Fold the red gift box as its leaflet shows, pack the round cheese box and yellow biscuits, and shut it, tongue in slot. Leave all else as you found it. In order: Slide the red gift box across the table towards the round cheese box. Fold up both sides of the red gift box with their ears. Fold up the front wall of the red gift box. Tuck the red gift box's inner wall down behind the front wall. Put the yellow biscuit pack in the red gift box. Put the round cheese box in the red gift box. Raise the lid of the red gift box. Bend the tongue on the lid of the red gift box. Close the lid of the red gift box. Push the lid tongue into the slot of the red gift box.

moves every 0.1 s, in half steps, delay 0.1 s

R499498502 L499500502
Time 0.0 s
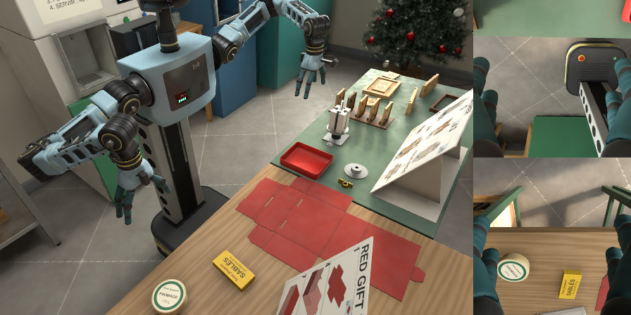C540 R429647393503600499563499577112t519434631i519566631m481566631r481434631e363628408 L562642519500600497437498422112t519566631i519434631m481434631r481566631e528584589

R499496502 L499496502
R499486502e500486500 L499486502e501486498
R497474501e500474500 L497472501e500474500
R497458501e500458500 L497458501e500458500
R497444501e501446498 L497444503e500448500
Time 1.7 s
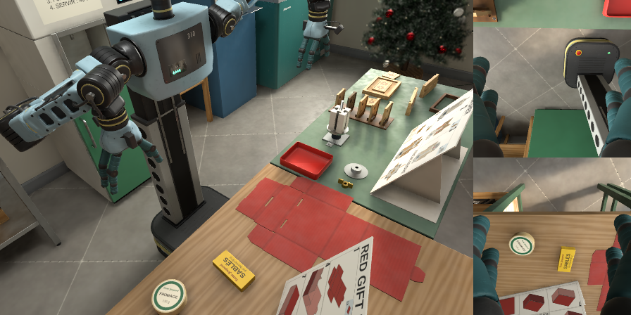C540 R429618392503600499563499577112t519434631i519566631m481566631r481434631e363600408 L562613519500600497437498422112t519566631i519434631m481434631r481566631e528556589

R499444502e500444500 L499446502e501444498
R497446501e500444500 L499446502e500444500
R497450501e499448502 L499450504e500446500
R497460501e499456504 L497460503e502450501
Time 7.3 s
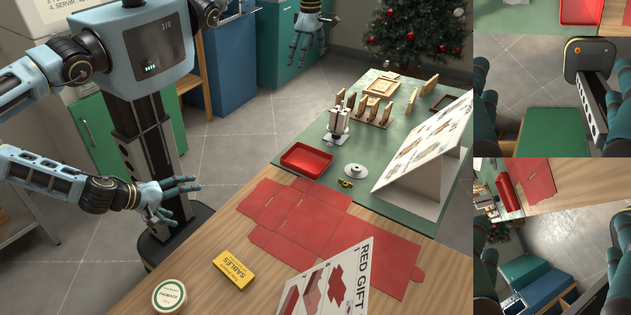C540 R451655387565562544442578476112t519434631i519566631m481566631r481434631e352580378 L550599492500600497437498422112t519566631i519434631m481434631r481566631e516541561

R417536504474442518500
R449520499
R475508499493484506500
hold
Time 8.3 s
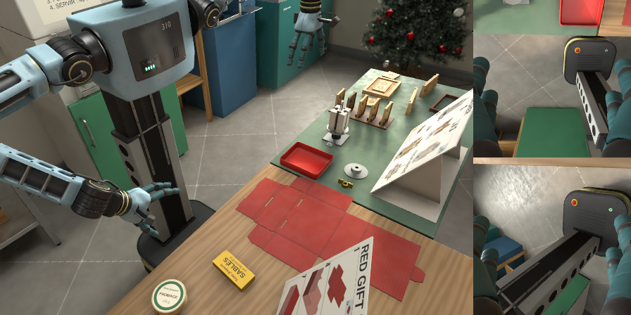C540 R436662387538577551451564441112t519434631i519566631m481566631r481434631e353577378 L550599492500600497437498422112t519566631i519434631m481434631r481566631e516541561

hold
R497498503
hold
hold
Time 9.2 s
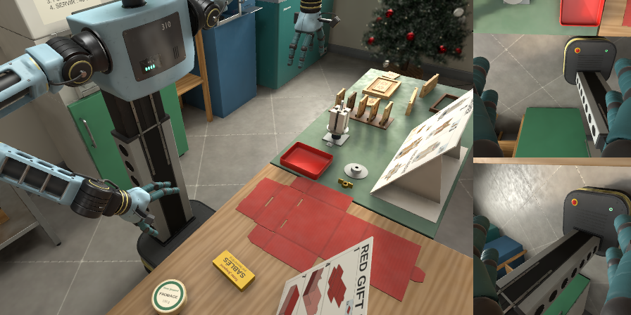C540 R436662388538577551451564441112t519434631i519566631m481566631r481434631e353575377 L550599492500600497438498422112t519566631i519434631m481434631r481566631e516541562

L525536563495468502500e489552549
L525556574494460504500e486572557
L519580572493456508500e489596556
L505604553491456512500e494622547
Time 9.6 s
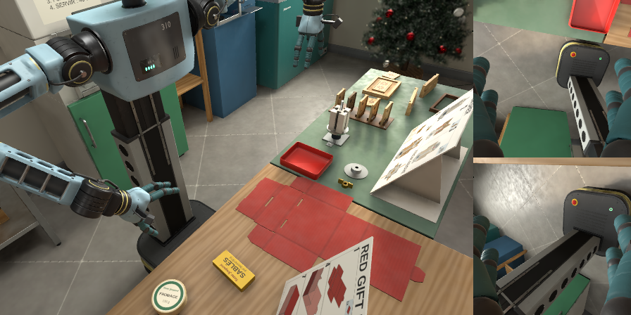C540 R436662388538577551451564441112t519434631i519566631m481566631r481434631e353575377 L554605502500600494453495412112t519566631i519434631m481434631r481566631e515549569

L485624518492462516500e503642531
L462636470491470518500e515656500
L440636418492484516500e526662465
L419620365493498512500e539660427
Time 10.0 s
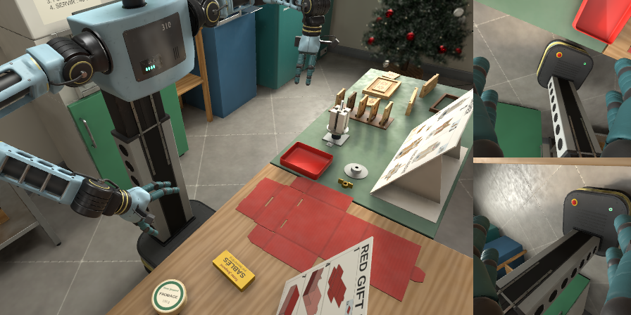C540 R436662388538577551451564440112t519434631i519566631m481566631r481434631e353575377 L552625505492599488473486405112t519566631i519434631m481434631r481566631e514570575

L402596322494514504500e551644387
L389566300497526492500e556612357
L381534295497534481500e556576339
L377510308496538471500e551540331
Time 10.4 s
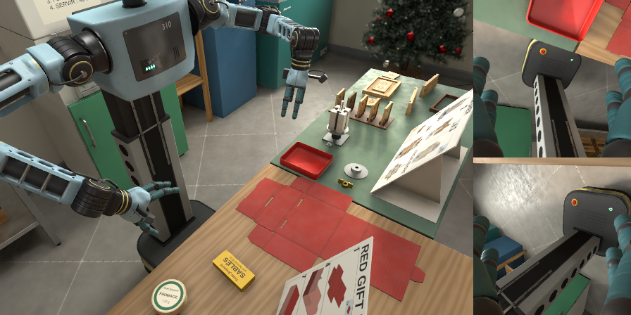C540 R436662388538577551451564441112t519434631i519566631m481566631r481434631e353575377 L538640479489598486467483407112t519566631i519434631m481434631r481566631e521594561

L385492333497538464500e542512336
L397482361496536460500e533490350
L414478391494532459500e522478371
L432478420494528466500e514472398
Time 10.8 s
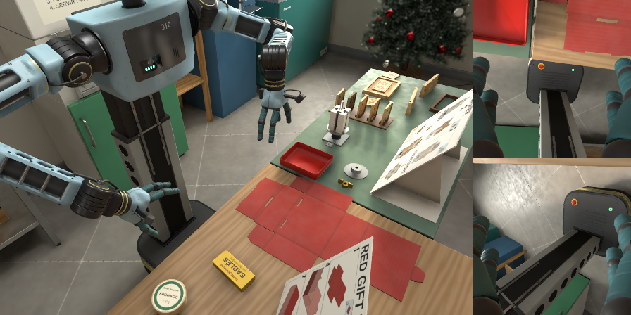C540 R436662387538577551451564441112t519434631i519566631m481566631r481434631e353575377 L521640451505599487447491416112t519566631i519434631m481434631r481566631e529599535

L452484447495520474500e507476428
L470490471496512483500
L485494488
hold
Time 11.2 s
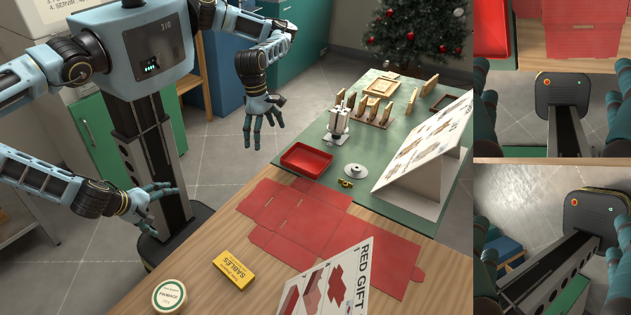C540 R436662387538577551451564441112t519434631i519566631m481566631r481434631e353575377 L513637442517597484437498422112t519566631i519434631m481434631r481566631e530595521

L499498502
hold
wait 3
L500498506
hold
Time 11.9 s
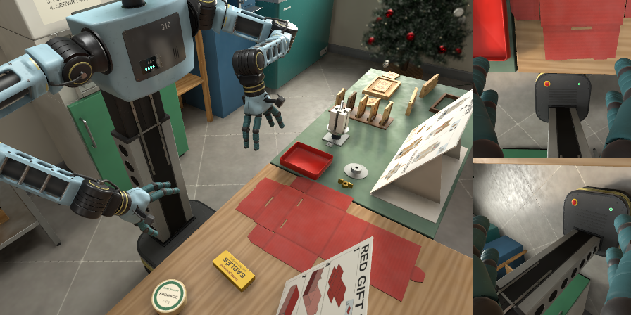C540 R436662387538577551451564441112t519434631i519566631m481566631r481434631e353575377 L513637442518597483437498422112t519566631i519434631m481434631r481566631e531595520

hold
hold
hold
L522528466499500497500t500497501i500504502m500504502r500496502
L543558429496498494500t500489503i500516504m500516504r500484504
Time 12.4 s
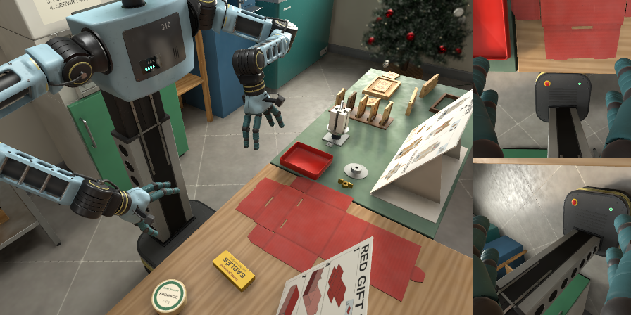C540 R436662388538577551451564441112t519434631i519566631m481566631r481434631e353575377 L513637442518597483437498422112t519566631i519434631m481434631r481566631e531595520

L561582399495498492500t500495500i500505500m500505500r500495500
L570590388491496490500t500492499i500507498m500507498r500493498
L571594384491496490500i500502499m500502499r500498499
L571592384489498489500t500494501i500510501m500510501r500490501
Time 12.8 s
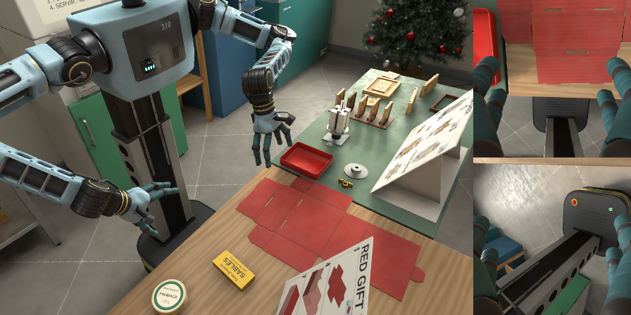C540 R436662387538577551451564441112t519434631i519566631m481566631r481434631e353575377 L521647429521596482438499422099t519558632i519443633m481443633r481557633e528598511

R499498504 L566586392489498489500t500498499i500502499m500502499r500498499
L557574404489498489500t500497500i500501499m500501499r500499499
L538552435t500498499i500500498m500500498r500500498
L522528466t500496500i500502499m500502499r500498499
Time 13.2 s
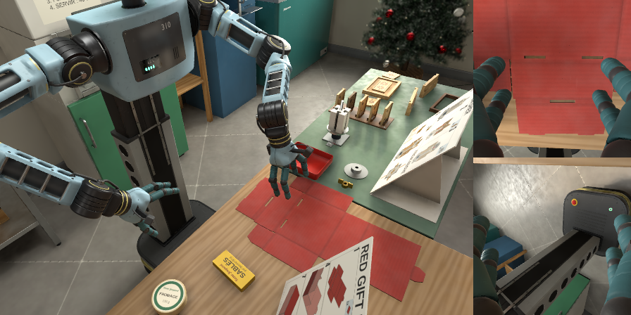C540 R436662387538577551451564441112t519434631i519566631m481566631r481434631e353575377 L532661411525595479439499420089t519553631i519448632m481448632r481552632e521601497

Lt500499500i500502500m500502500r500498500
Lt500487501i500519501m500519501r500481501
Lt500499500i500501500m500501500r500499500
Lt500491500i500514500m500514500r500486500
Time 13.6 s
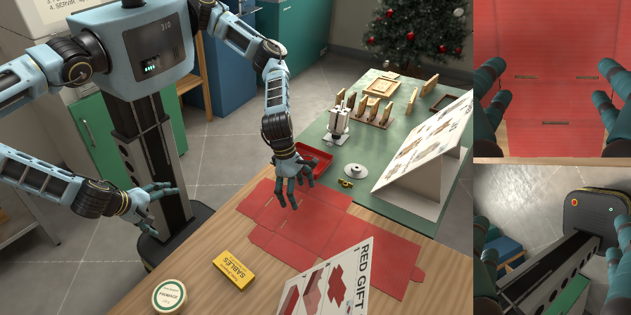C540 R436662388538577551451564441112t519434631i519566631m481566631r481434631e353575377 L534665407527594477440498420081t519548632i519452632m481452632r481548632e518602493

L500504500t500505499i500493499m500493499r500507499
L503530493
L506558485
L507574483
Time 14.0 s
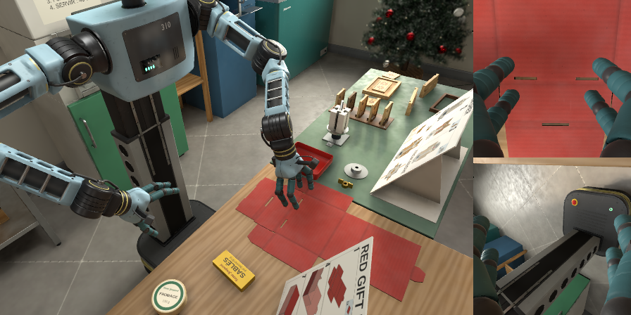C540 R436662387538577551451564441112t519434631i519566631m481566631r481434631e353575377 L535666406527593477440498420076t519547631i519455632m481455632r481545632e518602492

L506574485
L504562491
L501548496
L500532500
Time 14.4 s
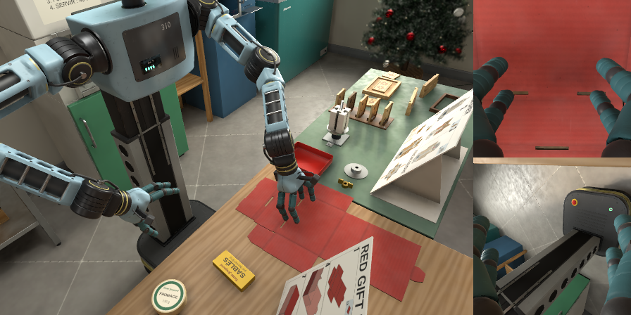C540 R436662387538577551451564441112t519434631i519566631m481566631r481434631e353575377 L536678403527594478440498420082t519549631i519451631m481451631r481549631e512605487

L499520504
L493512508
L487510512
L474510511501500503500
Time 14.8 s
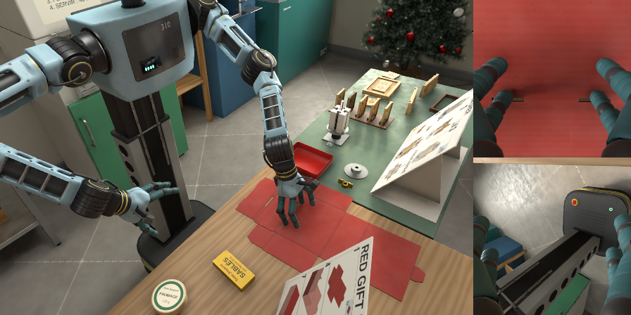C540 R436662388538577551451564441112t519434631i519566631m481566631r481434631e353575377 L536681403527593477440498420082t519549631i519451631m481451631r481549631e510606486

L461510506504500506500
L450508502507502509500m500502500
L436508505510502513500
L425510516513502516500m500504501
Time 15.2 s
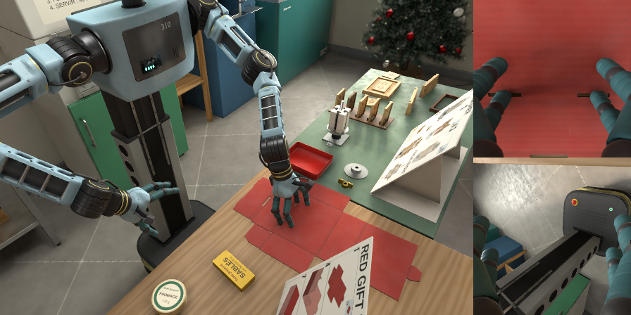C540 R436662388538577551451564441112t519434631i519566631m481566631r481434631e353575377 L532682404526594478440498420082t519549631i519451631m481448631r481549631e510607486

L420510529514502518500
L414510544516504519500m500505501
L414510556516504519500
L413510565515502517500m500505501
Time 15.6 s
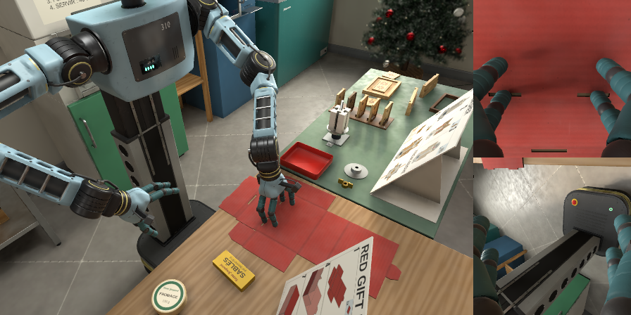C540 R436662387538577551451564441112t519434631i519566631m481566631r481434631e353575377 L520682406517597484439498421082t519549631i519451631m481449631r481550631e509608487

L413508569510502513500m500505501
L414508572r500498501
L417508571504502506500e511528549
L422508568r500497501
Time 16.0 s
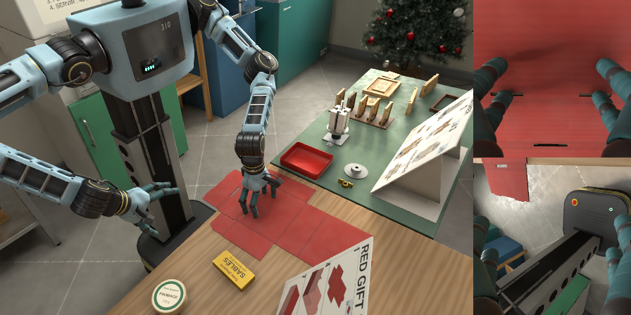C540 R436662388538577551451564441112t519434631i519566631m481566631r481434631e353575377 L508683414510599490438498422082t519549631i519451631m481450631r481551631e512611493

L428508564504502506500m500504501
L437508557508502512500r500496501
L444510549513502516500
L461510534511500515500r500495501
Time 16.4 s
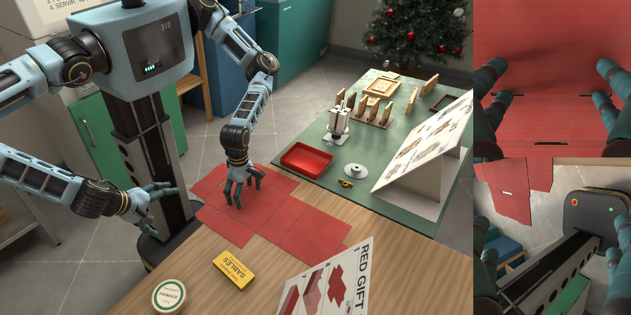C540 R436662388538577551451564441112t519434631i519566631m481566631r481434631e353575377 L496683424508599491437498422082t519549631i519451631m481451631r481551631e513614499

L476508523509500510500
L489496513
L495480509r500495500
L500456504r500495500
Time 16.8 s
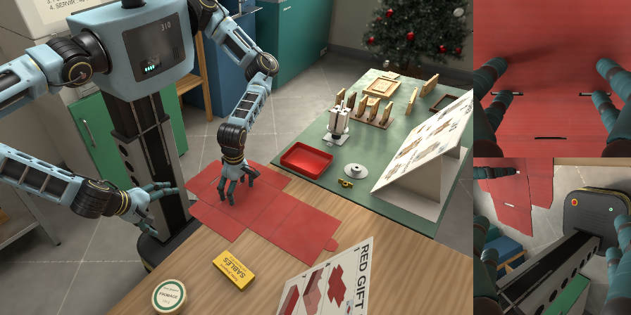C540 R436662387538577551451564441112t519434631i519566631m481566631r481434631e353575377 L490683429501600497437498422082t519549631i519451631m481451631r481551631e513615500

L504430501m500499500r500499500
L504418500m500497500r500502500
L505416498m500497499
L505440498
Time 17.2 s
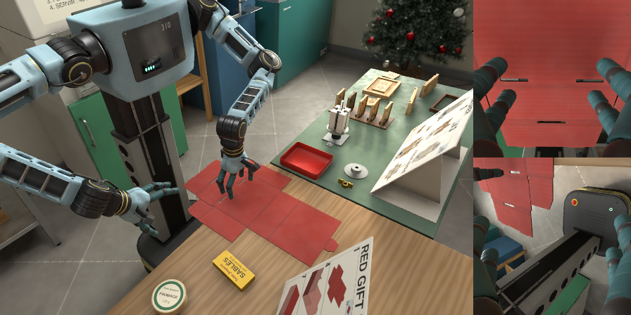C540 R436662387538577551451564441112t519434631i519566631m481566631r481434631e353575377 L490675429500600497437498422082t519549631i519451631m481453632r481547632e515612500

hold
L502486501
hold
hold
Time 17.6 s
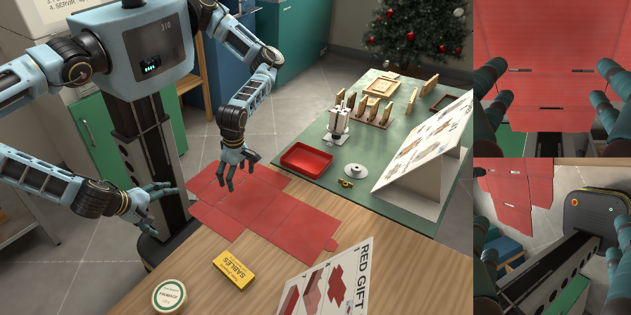C540 R436662387538577551451564441112t519434631i519566631m481566631r481434631e353575377 L491667428500600497437498423082t519549631i519451631m481451631r481548632e517610500

hold
R510518513t500506500i500494500m500494500r500506500e491550512 L523510552484500513500t500495500i500505500m500505500r500496500
R522540521t500512500i500488500m500488500r500512500 L544518603469500524500t500490500i500511500r500490500
R533556530t500512500m500488500r500512500 L560524644456500535500t500495500i500510500m500506500
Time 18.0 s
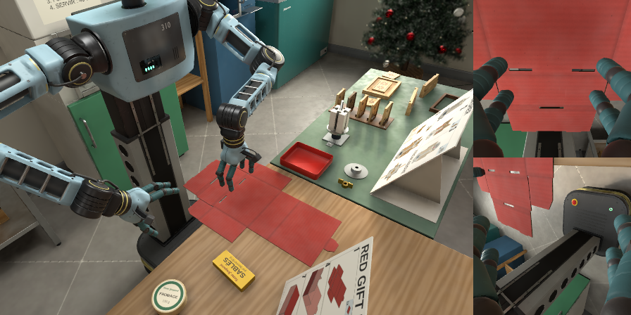C540 R436662388538577551451564441112t519435631i519565631m481565631r481435631e353576377 L491667429499600496437497423081t519548631i519451631m481452631r481548632e518610502

R537560536t500511500i500489500m500489500r500511500 L565524663452500539500t500491500i500509500m500510500r500492500
R538562534t500511500i500489500m500489500r500511500 L564526667451500543500t500495500m500511500
R534560528t500511500i500489500m500489500r500511500 L563526664451500543500t500490500i500510500m500512500r500491500
R524544520t500511500i500489500m500489500r500511500 L562526660450500541500t500498500i500504500m500504500r500496499
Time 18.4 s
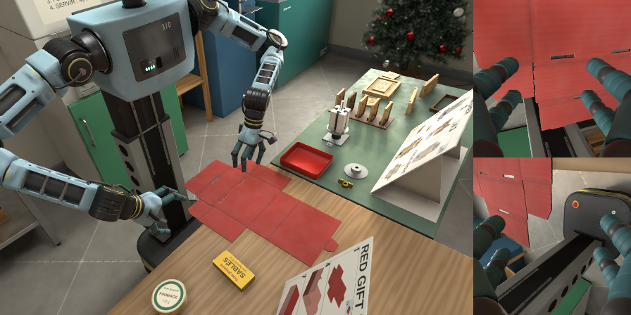C540 R441671392538577551451564441084t519450631i519551631m481551631r481449631e353595382 L501672452479594473441466427060t519538631i519462631m481461631r481538632e524607540

Rt500511500i500489500m500489500r500511500 L563524647452498535500t500489498i500518497m500516498r500482497
Rt500511500i500489500m500489500r500511500 L553516607465496525500t500495500i500505500m500505500r500495500
Rt500511500i500489500m500489500r500511500 Lt500495500r500497500
Rt500505500i500490500m500490500r500510500 Lt500491498i500512497m500513497r500487497
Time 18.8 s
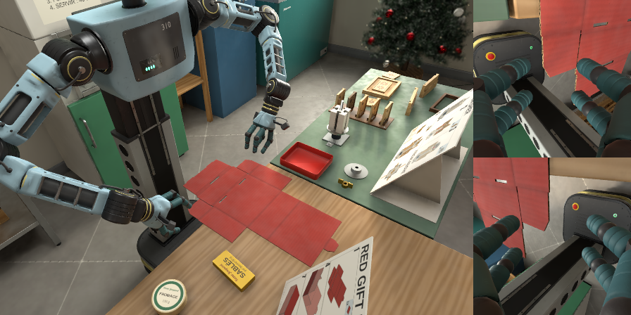C540 R445677395538577551451564441058t519464631i519539632m481538632r481462632e355602384 L509676475461578451450438440038t519529630i519474630m481473630r481526630e518595565

Rt500504500i500495500m500495500r500505500 L505502508t500500501i500498500m500499500r500501500
Rt500503499i500496499m500496499r500504499 Lt500502501
Rt500510498i500488497m500488497r500512497
Rt500501500i500498500m500498500r500502500 Lm500496501r500504501
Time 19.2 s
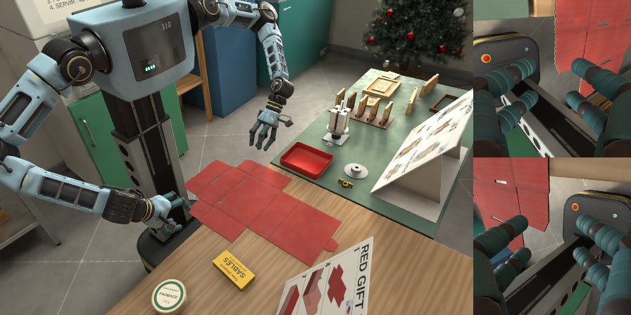C540 R445677395538577551451564441043t519471631i519530631m481530631r481470631e355602384 L511677478460575448453434441035t519527631i519475630m481476630r481524630e517593567

R499504502t500500501i500499500m500499500r500501500 L499504502497500501500t500499500i500499501m500499501r500501501
R500532504509500493500t500497501i500503501m500503501r500497501 L499532497491500507500t500499500
R505560510518500486500 L497560492482500514500m500501500r500499500
R515564523519500484500 L488564482482500514500i500501500
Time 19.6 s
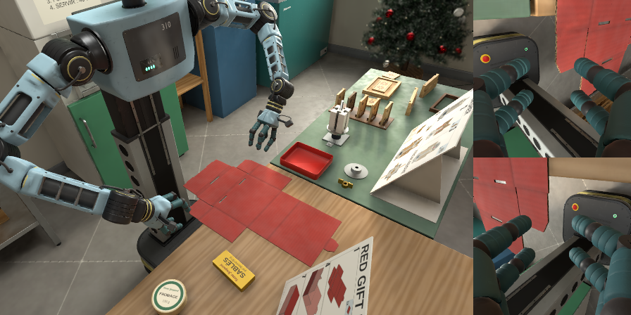C540 R445678395539576552451564441037t519473631i519526631m481526631r481474631e355603385 L511678478459574447453433442040t519528631i519472631m481472631r481528631e517594567

R528552539516500487500t500501500i500499500m500499500r500501500 L476552469485500511500t500499500i500502500m500501500r500498500
R543530555i500499500 L459530452r500499500
R552514565t500506500i500495500m500495500r500505500 L446514440495500502500t500494500i500505500m500505500r500495500
R543504555m500495500 L454504448i500505500m500505500r500495500
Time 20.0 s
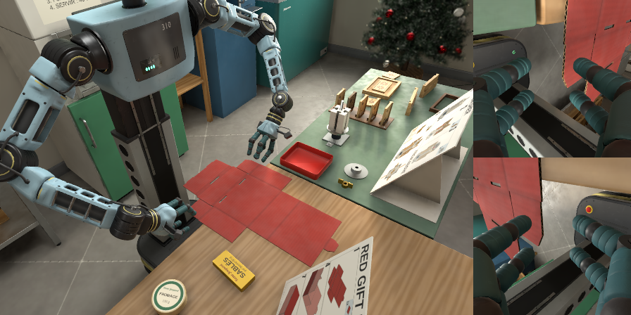C540 R448687398544568559456573447037t519473631i519527631m481527631r481473631e359613390 L509686475454566441458425449038t519527631i519473631m481473631r481527631e516603562

R530500538t500506500i500495500m500495500r500505500 L467500464t500494500i500506500m500505500r500495500
Rt500506500i500495500m500495500r500505500 Lt500494500i500506500m500505500r500495500
Rt500506500i500495500m500495500r500505500 Lt500494500i500506500m500505500r500495500
Rt500506500i500495500m500495500r500505500 Lt500494500i500506500m500505500r500495500
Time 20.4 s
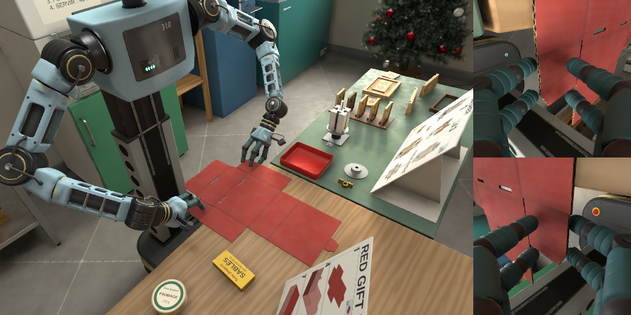C540 R454688407544568559457574448024t519481631i519521631m481521631r481479631e362617391 L503688467453565440458424450025t519520631i519479631m481479631r481521631e516606559

Rt500506500i500495500m500495500r500505500 Lt500494500i500506500m500505500r500495500
Rt500506500i500495500m500495500r500505500 Lt500494500i500506500m500505500r500495500
Rt500506500i500495500m500495500r500505500 Lt500494500i500506500m500505500r500495500
Rt500500499i500495500m500495500r500505500 Lt500494500i500506500m500505500r500495500
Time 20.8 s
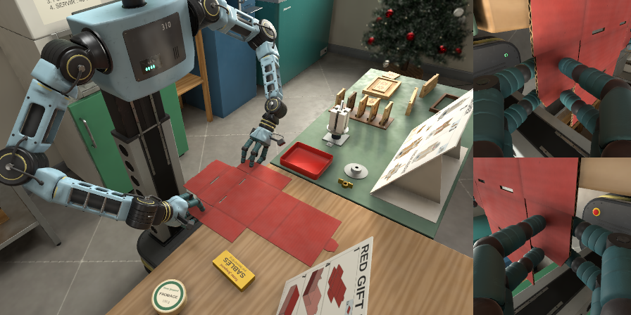C540 R455688407544568559457574448012t519487632i519516631m481515631r481485631e362617391 L502688466454565440458424450011t519513631i519486631m481484631r481516631e516606559

Ri500501500m500501500r500505500 Lt500500499i500500499m500505500r500495500
R499500502i500501500m500501500r500505500 Lt500500499i500500499m500501500r500495500
R499498502t500504499i500496499m500496499r500503499 Lr500495500
R499492502494500504500t500508498i500488496m500488496r500508496 L496494499506500496500t500493498i500509497m500506497r500495497
